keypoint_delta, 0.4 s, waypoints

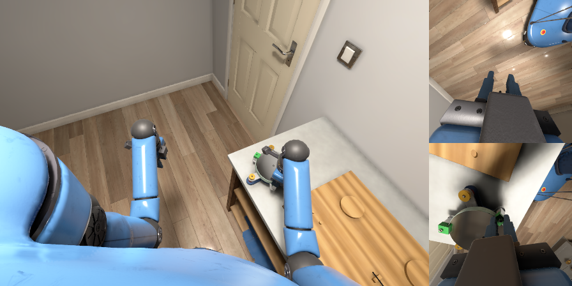R 246 754 322, 0 100 0, -59 0 -81, 16. L -225 754 412, 3 100 3, -21 4 -98, 30. Base. Camera 852, 0 83 56, 100 0 0

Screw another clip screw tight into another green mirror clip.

R500500500468501506532501495 B500500500
